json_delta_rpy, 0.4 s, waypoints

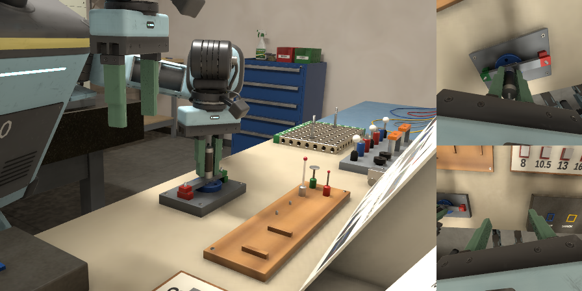R 440 -131 212, 0 0 -100, 0 -100 0, 70. L 455 124 59, -1 1 -100, -73 -68 0, 20. Camera 696 -588 310, -29 92 -26, 95 31 4

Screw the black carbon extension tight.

{"left": {"position": {"x": 0.0, "y": -0.1, "z": 0.0}, "rotation": {"roll": 0.0, "pitch": 0.0, "yaw": 0.1}, "grip": 0.29}}
